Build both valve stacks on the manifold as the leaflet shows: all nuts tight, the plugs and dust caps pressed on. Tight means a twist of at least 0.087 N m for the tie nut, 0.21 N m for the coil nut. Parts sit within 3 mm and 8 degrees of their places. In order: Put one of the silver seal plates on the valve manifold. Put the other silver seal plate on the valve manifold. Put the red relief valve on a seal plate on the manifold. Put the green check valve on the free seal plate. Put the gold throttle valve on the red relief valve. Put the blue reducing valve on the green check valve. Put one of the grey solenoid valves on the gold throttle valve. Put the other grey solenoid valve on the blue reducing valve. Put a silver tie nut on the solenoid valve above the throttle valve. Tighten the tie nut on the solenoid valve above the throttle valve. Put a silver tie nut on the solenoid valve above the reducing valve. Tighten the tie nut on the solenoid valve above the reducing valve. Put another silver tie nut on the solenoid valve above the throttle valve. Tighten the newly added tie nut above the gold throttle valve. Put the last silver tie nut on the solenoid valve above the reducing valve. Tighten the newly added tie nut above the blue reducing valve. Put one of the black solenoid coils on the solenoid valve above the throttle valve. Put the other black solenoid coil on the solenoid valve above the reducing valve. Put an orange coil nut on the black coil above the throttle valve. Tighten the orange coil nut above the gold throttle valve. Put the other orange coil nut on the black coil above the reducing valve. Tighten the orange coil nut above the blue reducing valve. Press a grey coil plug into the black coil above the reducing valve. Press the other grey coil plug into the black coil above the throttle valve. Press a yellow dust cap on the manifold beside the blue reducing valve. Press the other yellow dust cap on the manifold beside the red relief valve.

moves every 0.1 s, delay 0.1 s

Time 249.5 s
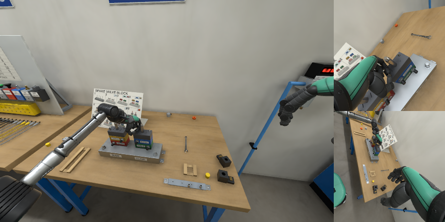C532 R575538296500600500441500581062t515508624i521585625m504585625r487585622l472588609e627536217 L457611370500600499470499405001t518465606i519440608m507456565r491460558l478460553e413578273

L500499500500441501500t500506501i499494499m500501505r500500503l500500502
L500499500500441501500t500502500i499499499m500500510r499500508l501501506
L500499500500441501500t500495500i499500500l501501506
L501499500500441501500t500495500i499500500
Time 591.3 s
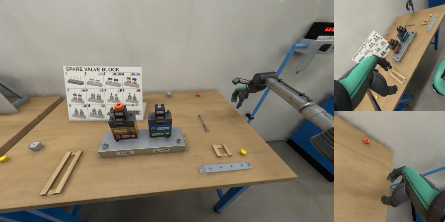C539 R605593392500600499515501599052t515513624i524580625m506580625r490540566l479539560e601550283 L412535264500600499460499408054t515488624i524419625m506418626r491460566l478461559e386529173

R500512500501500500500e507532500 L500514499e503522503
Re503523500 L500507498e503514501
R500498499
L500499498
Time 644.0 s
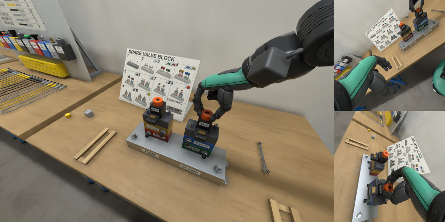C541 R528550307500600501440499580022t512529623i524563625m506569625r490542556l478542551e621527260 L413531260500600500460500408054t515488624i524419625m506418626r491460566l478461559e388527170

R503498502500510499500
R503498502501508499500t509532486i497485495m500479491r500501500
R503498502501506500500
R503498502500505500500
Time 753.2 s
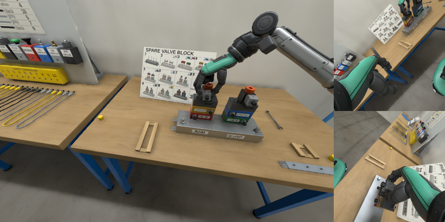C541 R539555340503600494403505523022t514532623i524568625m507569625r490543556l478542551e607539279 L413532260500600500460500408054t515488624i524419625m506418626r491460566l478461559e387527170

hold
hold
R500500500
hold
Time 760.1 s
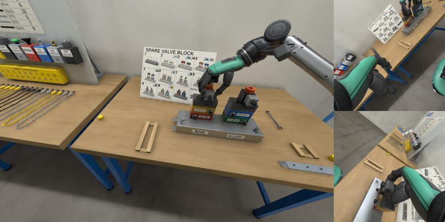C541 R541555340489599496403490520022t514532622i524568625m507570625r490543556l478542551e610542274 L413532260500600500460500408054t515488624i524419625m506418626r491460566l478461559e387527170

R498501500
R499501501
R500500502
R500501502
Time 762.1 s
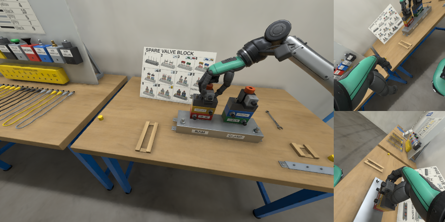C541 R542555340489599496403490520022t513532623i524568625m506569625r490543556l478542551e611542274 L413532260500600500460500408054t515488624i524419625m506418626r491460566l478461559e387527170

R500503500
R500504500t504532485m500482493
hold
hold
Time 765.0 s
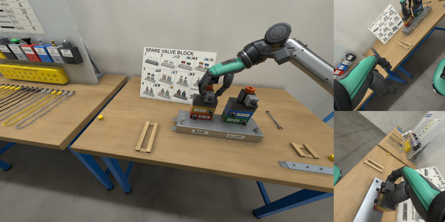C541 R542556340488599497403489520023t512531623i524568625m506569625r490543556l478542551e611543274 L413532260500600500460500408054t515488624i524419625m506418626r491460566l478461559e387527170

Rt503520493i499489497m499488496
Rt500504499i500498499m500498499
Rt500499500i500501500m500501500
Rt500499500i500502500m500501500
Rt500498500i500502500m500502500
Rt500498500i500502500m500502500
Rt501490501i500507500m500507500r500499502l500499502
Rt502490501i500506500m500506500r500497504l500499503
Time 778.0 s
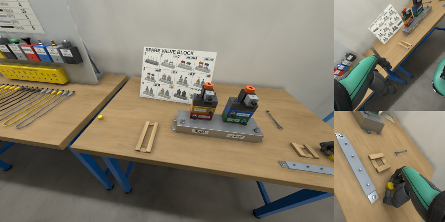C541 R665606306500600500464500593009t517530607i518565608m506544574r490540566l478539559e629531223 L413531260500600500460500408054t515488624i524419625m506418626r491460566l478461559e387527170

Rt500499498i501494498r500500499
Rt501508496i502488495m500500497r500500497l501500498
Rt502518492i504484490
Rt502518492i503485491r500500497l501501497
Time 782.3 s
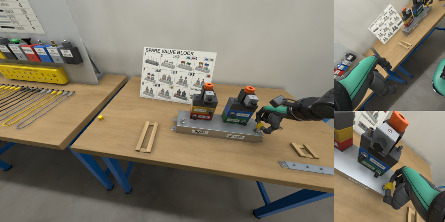C541 R598587329494600497515504599008t518530607i518562609m506545563r490543556l478542551e627519229 L413532260500600500460500408054t515488624i524419625m506418626r491460566l478461559e387527170

R500504500
R500504500t499508496
R500504500
R500505500
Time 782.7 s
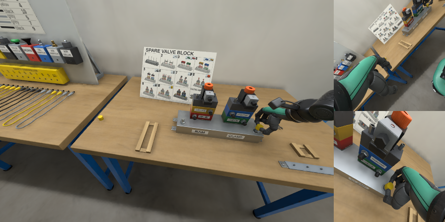C541 R598589330494600497515504599008t518530607i518562609m506545563r490543556l478542551e627519230 L413532260500600500460500408054t515488624i524419625m506418626r491460566l478461559e387527170

hold
hold
Ri502488493
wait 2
R501501500
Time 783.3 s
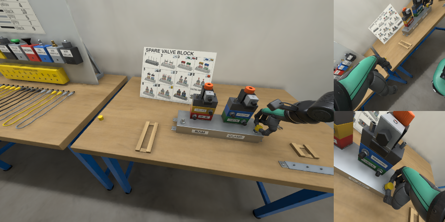C541 R598590330494600497515504599008t518530607i518562609m506545563r490543556l478542551e627520230 L413532260500600500460500408054t515488624i524419625m506418626r491460566l478461559e387527170

R501502500
R501503500
R501504500
R501505500
R501506500t499509496
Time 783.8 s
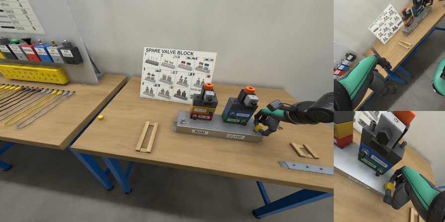C541 R598591330495600497515504599008t518530607i518562608m506545563r490543556l478542551e628520230 L413532260500600500460500408054t515488624i524419625m506418626r491460566l478461559e388527170

R501507500t499510495i503486492
R501508500t500511495
R501500500t500512494i503485492
hold
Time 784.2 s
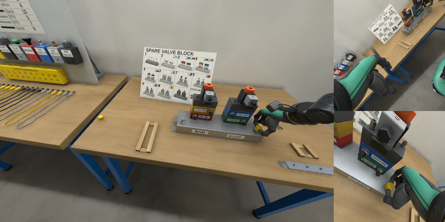C541 R598591330495600498515503599009t518530607i518562607m506545563r490543556l478542551e628520230 L413532260500600500460500408054t515488624i524419625m506418626r491460566l478461559e388528170

Rt500513494
hold
hold
hold
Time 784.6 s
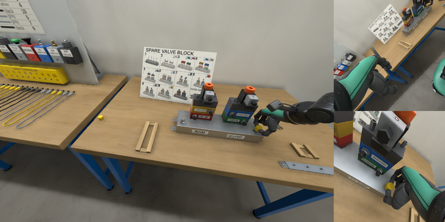C541 R598591330495600497515504599008t518530607i518561608m506545563r490543556l478542551e627520230 L413532260500600500460500408054t515488624i524419625m506418626r491460566l478461559e388527170

R501499500
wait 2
Rt500507497i501492497
Rt500500499i500499500
R500499500t500499500i500501500
R501499500t500498500i500502500
Rt500498500i500502499
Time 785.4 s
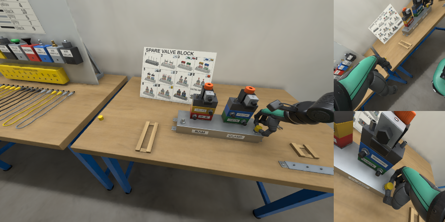C541 R598591330495600497515504599011t518528607i518563608m506545563r490543556l478542551e627520230 L413532260500600500460500408054t515488624i524419625m506418626r491460566l478461559e387527170

Rt500497499i500503499
Rt499492500i499509499m500499504r500498503l501498502
Rt499493499i499509500m500499506r500499503l500499503
Rt499496499m500500507r500498506l501498506
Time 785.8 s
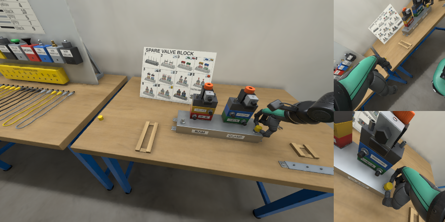C541 R598590330495600497515504599021t517521607i517571607m506544566r490542558l478541553e627520230 L413532260500600500460500408054t515488624i524419625m506418626r491460566l478461559e387527170

Rm500500506r500500504l500499504
Rm500500505
Rm500499504r500500502l500500502
Rr500500502
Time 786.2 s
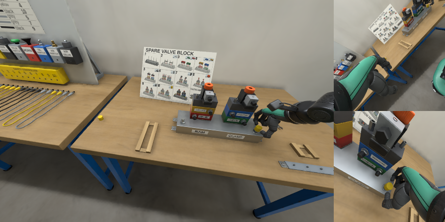C541 R598590330494600497515504599023t517521606i517573607m506543573r490541563l478540557e627520230 L413532260500600500460500408054t515488624i524419625m506418626r491460566l478461559e387527170

Rr500500502
Rr500500502l501500501
Li500498500m500501500
Rr500499501l500500501 Lt500505501i498492501m500512495
Rr500499501l500499501 Lt500514501i495484501m499530479
Lt500520500i494483500m500535460
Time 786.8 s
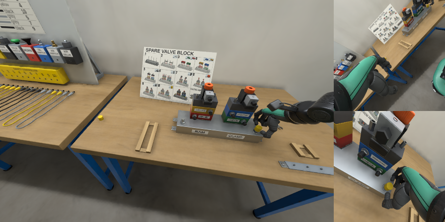C541 R598590330494600497515504599023t517521606i517573607m506543574r490541565l478540559e627520230 L413532260500600500460500408056t515491625i523414626m506426623r491460566l478461559e387527170

Lt500518498i494484498m501524457
Lm501509474
Lm501502491
Li499498499m500500495
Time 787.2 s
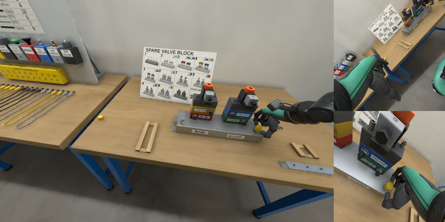C541 R598590330494600497515504599023t517521606i517573607m506543574r490540566l478539560e627520230 L413532260500600500460500408070t515511623i516396624m506457578r491460566l478461559e387527170

hold
R500493500 L500503505t500496501i499505501
R500482500 L501509515500499500500t500490501i499511501
R498468497500499500500 L501518529500498500500t500488501i500511500
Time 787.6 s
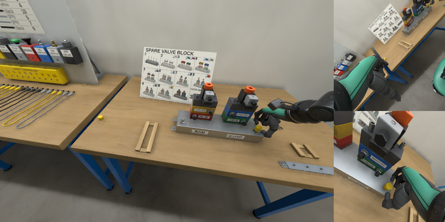C541 R598587330494600497515504599023t517521606i517573607m506543574r490540566l478539560e627519229 L413533263500600500461500408063t515507624i515403626m506456574r491460566l478461559e386527171

R496456492500496500500 L502526541500496500500t500489499
R492451481501491500500 L502531549500496500500t500490494i500507491
R487454467501485499500 L502533553501496500500t500489487i500511483
R483458458501481499500 L502534555501495500500t501489484i501511484
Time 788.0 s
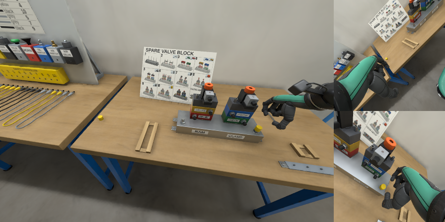C541 R595569322496600498503503600023t517521606i517573607m506543574r490540566l478539560e624511218 L414545282500600499465499406040t515492619i515417618m506456574r491460566l478461559e379523185

R482459454501480500500 L503534555501495500500t501490488i501508490
R482460454500479500500 L503534556502495501500i501503497
R482461454500479500500 L503534556502495501500i500503499
R481461454500479500500 L503534556501495501500t500500499i501503499
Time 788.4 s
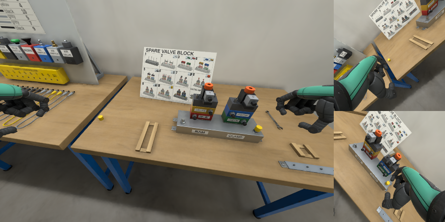C541 R587552303498600499474501597023t517521606i517573607m506543574r490540566l478539560e619510200 L415560305500600499472499404027t516482607i516425608m506456574r491460566l478461559e373531208

R481460454500479500500 L503534556501496500500t500497499i501505499m500500499r499499499l501500499
R483463457500480500500 L503534556502496500500t500499499i500501500m500500501r499500500l501500500e506530550
R485468462500482500500 L503534556502495501500t500499500i499498501m500500501l500500501e511526549
R489475471500486500500 L503534556501495501500m500500501r500500501
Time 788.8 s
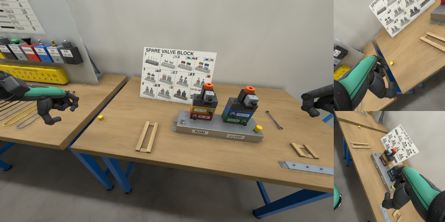C541 R580537285500600500449500586023t517521606i517573607m506543574r490540566l478539560e617518190 L416574328501600499477499403024t516481606i517427607m506456574r490460566l479461559e375544230

R493483481499491500500 L503534556501495501500
R496490490499495500500 L503532553502495501500
R498496496 L502528547502496501500
R500499499499499501500 L501522537501497500500
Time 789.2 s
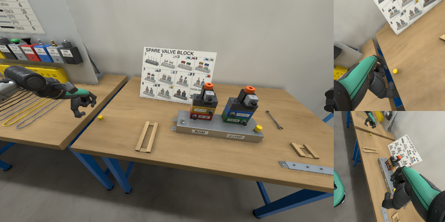C541 R578532279501600501441500581023t517521606i517573607m506543574r490540566l478539560e617520189 L417588349501600499483499401025t516481607i516425608m506456575r490460566l478461560e383553248

R500500499 L501514525501498500500
L500507514
hold
L500500501
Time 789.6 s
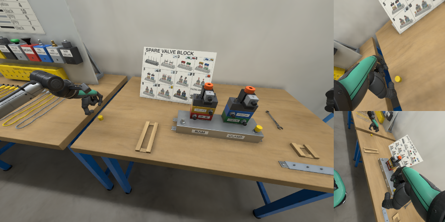C541 R578532279500600500441500581023t517521606i517573607m506543574r490540566l478539560e617520189 L417592357501600499485500401025t516481607i516425608m506456575r490460566l478461560e387555253

hold
hold
L500511498500499501500
L500522497t500498500i500503500
L500528497t501496499i501504498m500500499r500500499l501500499
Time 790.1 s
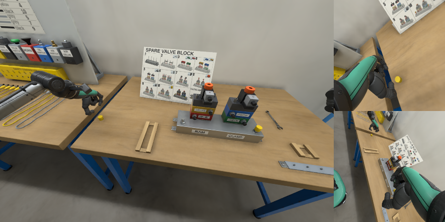C541 R578533279500600500441500581023t517521606i517573607m506543574r490540566l478539560e617520190 L417593357500600500485500401025t516481607i516425608m506456575r490460566l478461560e387555253

L500527498t500498500i500502500r501500500l501500500
L500523499t500497499i500504499r500500499l500500499e500504497
L500517500t500492498i501508498m500500497r500500497l500500497
L500508500t500501500i500501500m500500501r499500500l500501500
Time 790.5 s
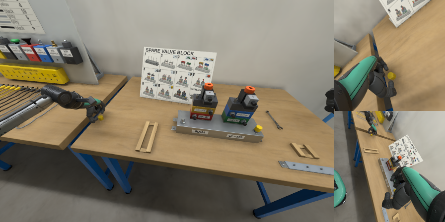C541 R578533279500600500441500581023t517521606i517573607m506543574r490540566l478539560e617520190 L417606356500600500486500401019t516477606i517430607m506456574r490460566l479461559e388558251

Li499496501m500500501r500500501l500500501
hold
Lt500499501i500503501
Lt501492500i501511500
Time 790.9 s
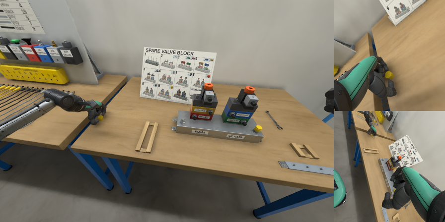C541 R578533279500600500441500581023t517521606i517573607m506543574r490540566l478539560e617520190 L417607356500600500486500401021t516478606i517428608m506456574r490460566l478461559e388559251

Lt501488500
Lt501495498i501504498m500500499r500500499
Lt501490496i502508495m500500497r500500497l501500498
Lt502484492i503515490
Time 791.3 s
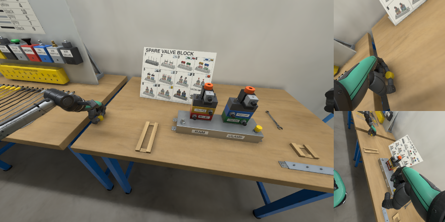C541 R578533279500600500441500581023t517521606i517573607m506543574r490540566l478539560e617520190 L417607356500600500486500401009t517470606i518437607m506456573r490460565l478461559e388559251

Lt502483492i503516491m500500497r500500497l501500497
Lt502481491i504518490m500500497r500500497
Li504519490m500500497l501500498
L500500500m500500497r500500497l501500498
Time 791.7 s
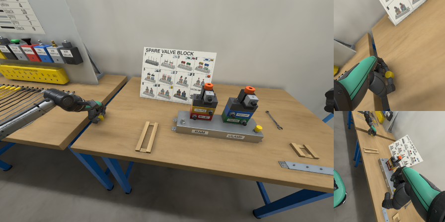C541 R578533279500600500441500581023t517521606i517573607m506543574r490540566l478539560e617520190 L417607356500600500486500401007t518468606i518437607m506456569r490460562l479461556e388559251

Lt502482490i504520489m500500497l500500498
L500498500
L501488500t502483490i504518489m500500497r500499497l500500498
L505478499t501483491i503517490m500500497l500499498
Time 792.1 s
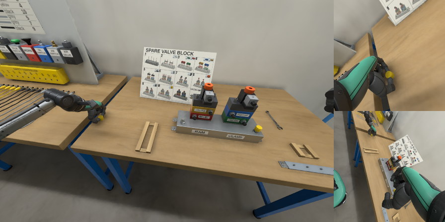C541 R578533279500600500441500581023t517521606i517573607m506543574r490540566l478539560e617520190 L417607356500600500486500401007t518469606i518437608m506456566r490460559l479461554e387558252

L522476496t501484491
L542482493t501485492i503516490m500499498r499499499l500499499
L556487491l500499499
L561490490t503486493i498515491r499499499
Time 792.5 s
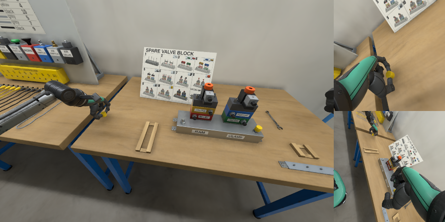C541 R578533279500600500441500581023t517521606i517573607m506543574r490540566l478539560e617520190 L429598354500600500486500401007t516468606i524438608m506456563r490459557l478459552e389558255

L562491490r500498499l500499499e517503520
L562491490t504486493e520502522
L562491490e524502524
L562491490t504487493
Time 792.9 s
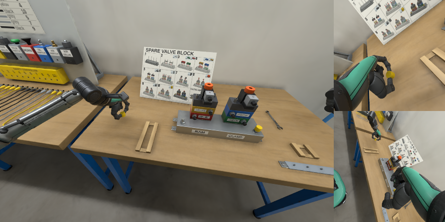C541 R578533279500600500441500581023t517521606i517573607m506543574r490540566l478539560e617520190 L455594350500600500486500401007t517468606i524438608m506455563r490457556l478458551e398559263

L562491490
L562491490
L562491490t503491496i496510494
L562491490t503493497i495509495e541496524
